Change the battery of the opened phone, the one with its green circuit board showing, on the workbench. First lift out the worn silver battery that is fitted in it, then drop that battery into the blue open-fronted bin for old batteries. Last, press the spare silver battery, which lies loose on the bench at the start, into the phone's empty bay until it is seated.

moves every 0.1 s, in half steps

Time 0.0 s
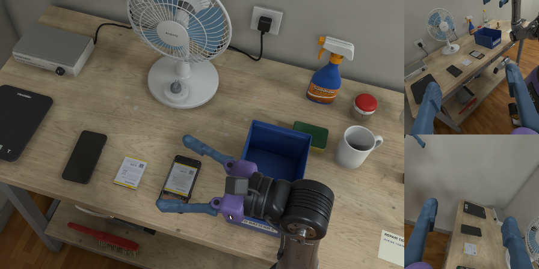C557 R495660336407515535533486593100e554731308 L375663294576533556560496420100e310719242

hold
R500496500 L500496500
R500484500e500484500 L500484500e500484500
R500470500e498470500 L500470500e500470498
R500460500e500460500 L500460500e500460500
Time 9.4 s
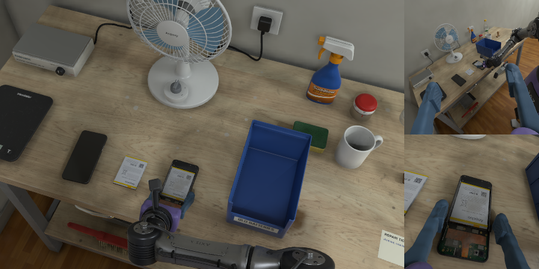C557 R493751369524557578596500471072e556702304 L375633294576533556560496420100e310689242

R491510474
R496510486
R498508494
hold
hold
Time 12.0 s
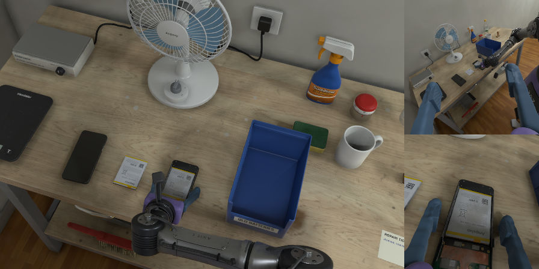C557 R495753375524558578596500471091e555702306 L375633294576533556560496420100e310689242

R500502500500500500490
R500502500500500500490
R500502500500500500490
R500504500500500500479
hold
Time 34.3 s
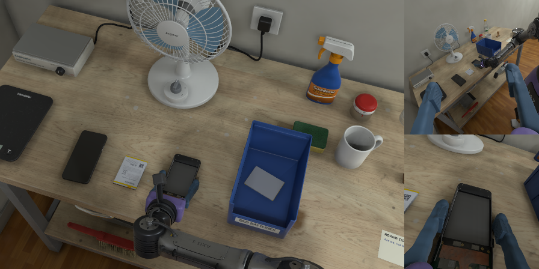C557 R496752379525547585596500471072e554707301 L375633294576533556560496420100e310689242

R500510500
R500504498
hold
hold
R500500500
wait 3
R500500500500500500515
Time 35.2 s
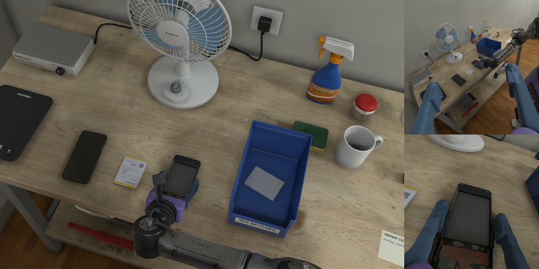C557 R496752379525547584596500471072e553707301 L375633294576533556560496420100e310689242

hold
hold
hold
hold
R500494500
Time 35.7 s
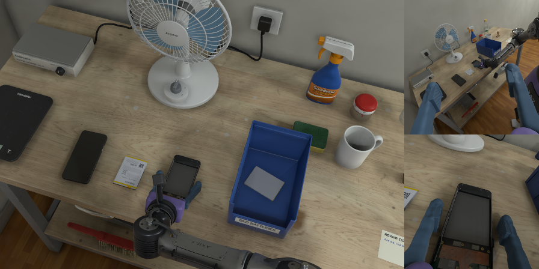C557 R496752379525547584596500471087e553707301 L375633294576533556560496420100e310689242

R500488498
R494478500498500500500
R482468504494500502500
R462472511486500504500
R442482515480500506495
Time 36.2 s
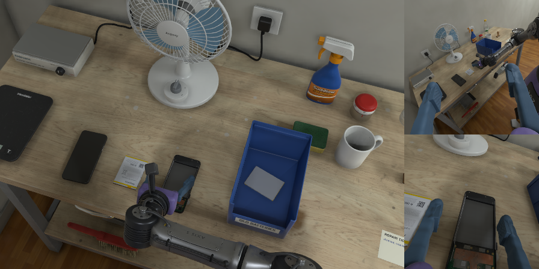C557 R490746380524554581596500471087e551708304 L375633294576533556560496420100e310689242

R426490519476500508500
R418496522472500509500
R420496520472500509500
R424496517474500509500
R442498513480500506500
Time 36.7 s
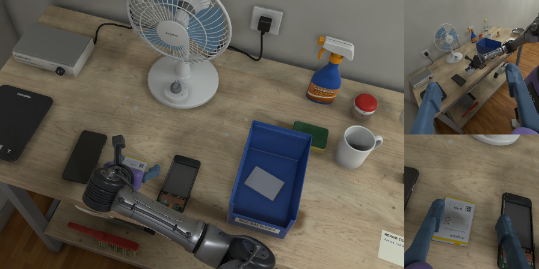C557 R469744386520574565596500471082e531717315 L375633294576533556560496420100e310689242

R462498509486500504500
R480498504
hold
hold
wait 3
R502500500
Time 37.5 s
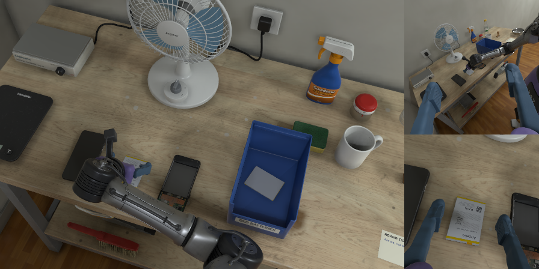C557 R465744386519577561596500471082e525718318 L375633294576533556560496420100e310689242

hold
hold
R500512500500500500496
R498524500500500500491
R498530500
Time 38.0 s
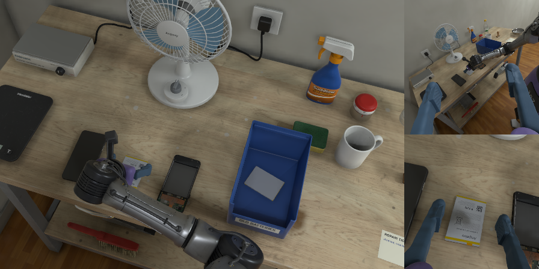C557 R465747386519577561596500471074e525719317 L375633294576533556560496420100e310689242

R498532500
R498528500
R500520500
R502516500
R500512500
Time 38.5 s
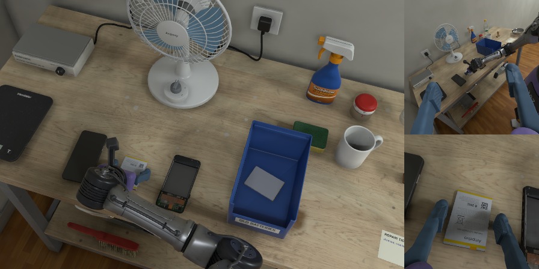C557 R465753386519577562596500471073e525720316 L375633294576533556560496420100e310689242

hold
hold
R500510500498498500490
R500510500498498500490
R500510500498500500490
hold
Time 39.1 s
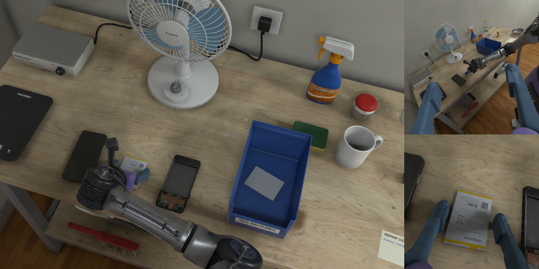C557 R465753386519576562596500471064e525720316 L375633294576533556560496420100e310689242

R502510500498500500492
hold
hold
hold
hold
R502506500
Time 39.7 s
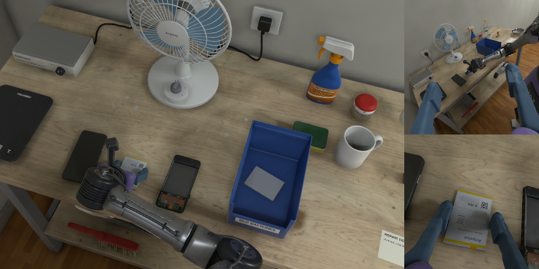C557 R465753386519577562596500471060e525720316 L375633294576533556560496420100e310689242

R506498500
R510486500
R516474500
R528472495e526490493
R546480493e542486485
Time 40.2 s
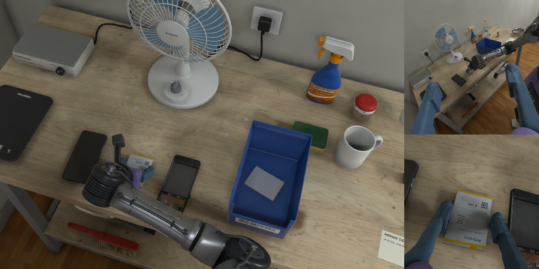C557 R470748386519577561596500471060e529718315 L375633294576533556560496420100e310689242

R566488493
R580496488
R582500488
R578502488
R564506491
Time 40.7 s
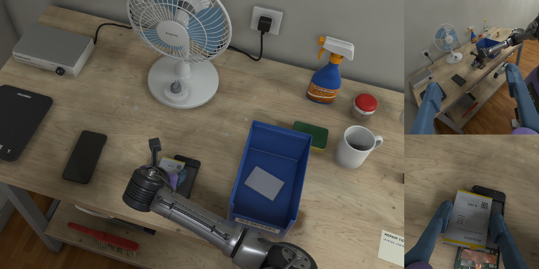C557 R491748383519577561596500471060e548708308 L375633294576533556560496420100e310689242

R548510495
R528512497
R514510498
R506506498
hold
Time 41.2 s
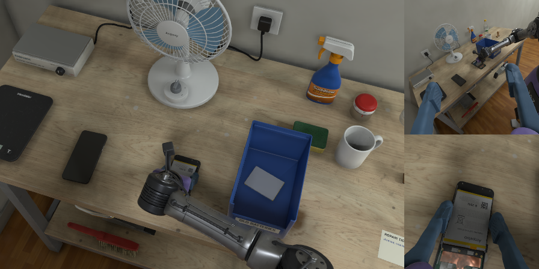C557 R497750382519577561596499471060e554703305 L375633294576533556560496420100e310689242

hold
hold
hold
R498500500
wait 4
R500502498
R500506498
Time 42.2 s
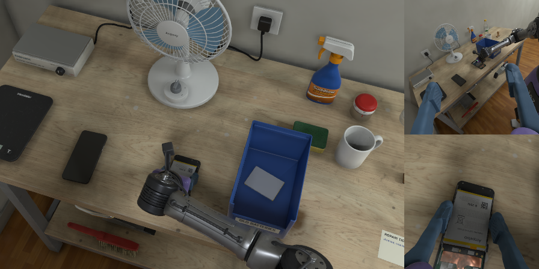C557 R497750382519577561596499471060e554703305 L375633294576533556560496420100e310689242

R500506498
R500504498
R500504500
hold
hold
R502500500500502500515
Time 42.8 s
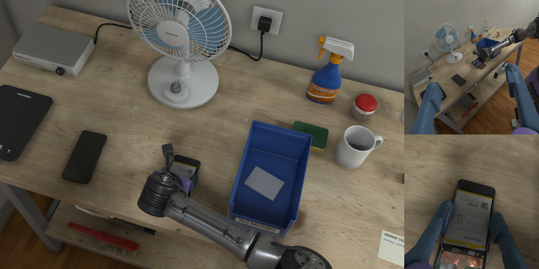C557 R497751382519577561596500471060e554704305 L375633294576533556560496420100e310689242

R502500500500502500508
hold
hold
hold
R500496500
R500492500500500500494
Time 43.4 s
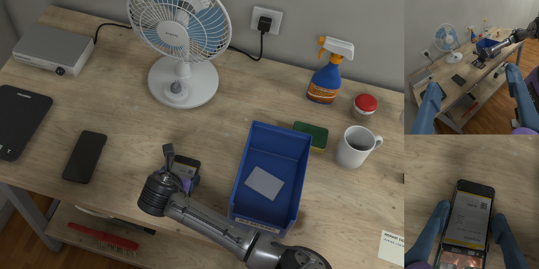C557 R497751382519577561595500470068e554704305 L375633294576533556560496420100e310689242

R500492500
R498492500
hold
R500498500
R500500500500500500474
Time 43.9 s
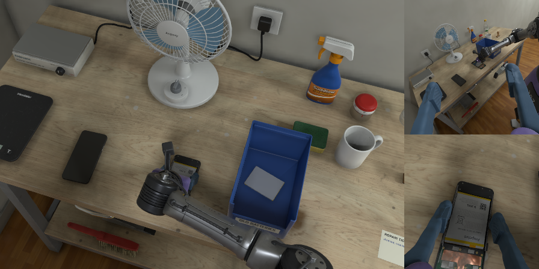C557 R497750382519577561595500470062e554703306 L375633294576533556560496420100e310689242

R500500500
hold
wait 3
R500502500
R500504500
R500508500
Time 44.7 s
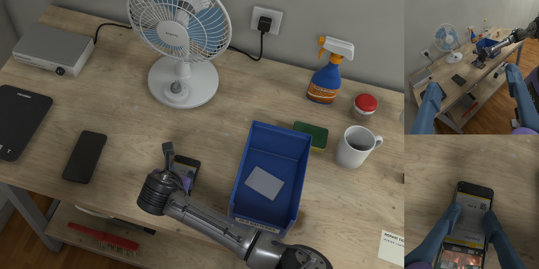C557 R497750382519577561595500470036e554703305 L375633294576533556560496420100e310689242

R500510500
R500510500e498508492
R500510500
R500510500
R500512500
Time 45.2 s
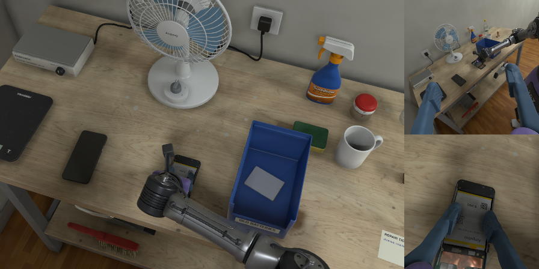C557 R497751382519576561595500470036e553704305 L375633294576533556560496420100e310689242

hold
hold
R500504500
R500492498498500500513
R500472496500500500500
R498452492502500500534
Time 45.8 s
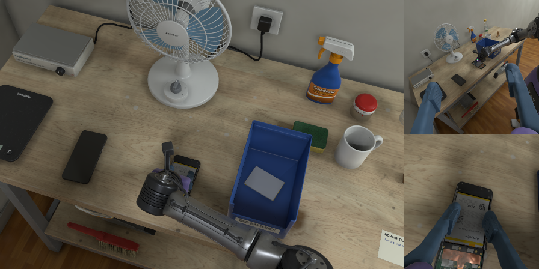C557 R497747381519577561595500470044e554703305 L375633294576533556560496420100e310689242

R496442482502500500500
R491436474504500500537
R489436470504500498500
R491440470504500498516e506488504
R494454476504500498500
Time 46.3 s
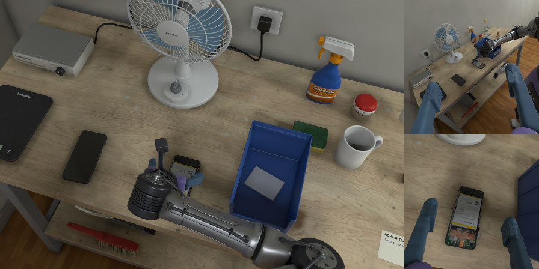C557 R495730374520574564596500471100e557697307 L375633294576533556560496420100e310689242

R496472484
R498486494
hold
hold
hold
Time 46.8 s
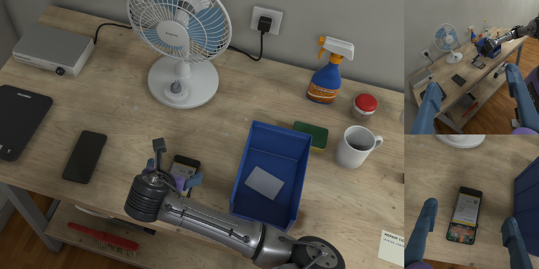C557 R494728373520574565596500471100e557696307 L375633294576533556560496420100e310689242

hold
hold
hold
hold
hold
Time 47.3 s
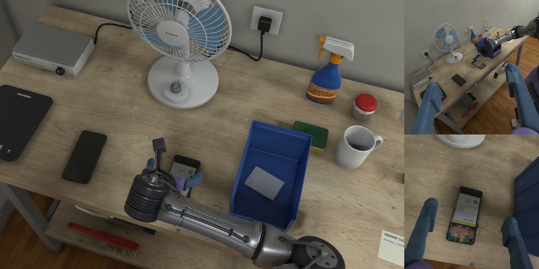C557 R494728373520574565596500471100e557696307 L375633294576533556560496420100e310689242

done
